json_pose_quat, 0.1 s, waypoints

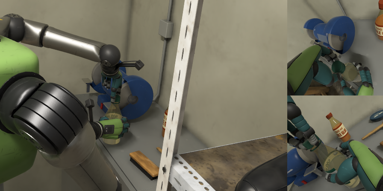R 650 126 94, 74 62 -26, 64 -77 0, 59, tips 15 9 124, 21 82 125, 4 84 125, -13 84 121, -28 81 109. L 643 126 190, 0 0 -100, -84 -54 0, 26, tips 13 -26 124, 24 -69 125, 6 -66 124, -9 -40 59, -21 -39 53. Camera -344 -695 762, 75 53 -40, 61 -79 11
{"right": {"position": [0.650, 0.126, 0.094], "rotation": [0.207, -0.745, -0.273, -0.572], "gripper": 0.059, "thumb": [0.015, 0.009, 0.124], "index": [0.021, 0.082, 0.125], "middle": [0.004, 0.084, 0.125], "ring": [-0.013, 0.084, 0.121], "little": [-0.028, 0.081, 0.109]}, "left": {"position": [0.643, 0.126, 0.190], "rotation": [0.001, 0.877, -0.480, 0.001], "gripper": 0.026, "thumb": [0.013, -0.026, 0.124], "index": [0.024, -0.069, 0.125], "middle": [0.006, -0.066, 0.124], "ring": [-0.009, -0.040, 0.059], "little": [-0.021, -0.039, 0.053]}}

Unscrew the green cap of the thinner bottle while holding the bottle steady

{"right": {"position": [0.649, 0.127, 0.094], "rotation": [0.206, -0.745, -0.274, -0.572], "gripper": 0.045, "thumb": [0.016, 0.048, 0.115], "index": [0.020, 0.062, 0.122], "middle": [0.004, 0.071, 0.123], "ring": [-0.012, 0.079, 0.122], "little": [-0.027, 0.078, 0.109]}, "left": {"position": [0.643, 0.126, 0.192], "rotation": [-0.002, 0.997, -0.079, 0.000], "gripper": 0.011, "thumb": [0.019, -0.055, 0.113], "index": [0.022, -0.052, 0.120], "middle": [0.006, -0.054, 0.120], "ring": [-0.009, -0.041, 0.057], "little": [-0.021, -0.040, 0.052]}}
